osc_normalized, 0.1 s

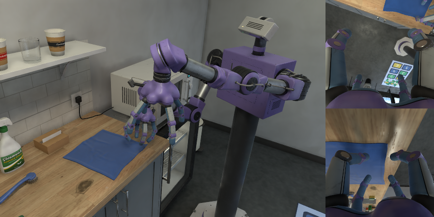R 651 -193 979, 27 13 -95, 30 93 21, 88, tips 0 -54 179, 54 0 179, 0 54 179, -53 0 179. L 776 139 1275, 2 -6 -100, -11 -99 6, 195, tips 0 110 179, 110 0 179, 0 -110 179, -110 0 179. Camera 1276 827 1772, -54 -71 -45, -81 58 5

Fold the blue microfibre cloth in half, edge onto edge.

[-0.005, 0.000, -0.004, 0.000, 0.000, 0.000, 0.10, 0.000, 0.000, 0.000, 0.000, 0.000, 0.000, 0.000, 0.000, 0.000, 0.000, 0.000, 0.000, 0.000, 0.000, 0.000, 0.000, 0.000, 0.000, -1.00, 0.000, 0.000, 0.000, 0.000, 0.000, 0.000, 0.000, 0.000, 0.000, 0.000, 0.000, 0.000]
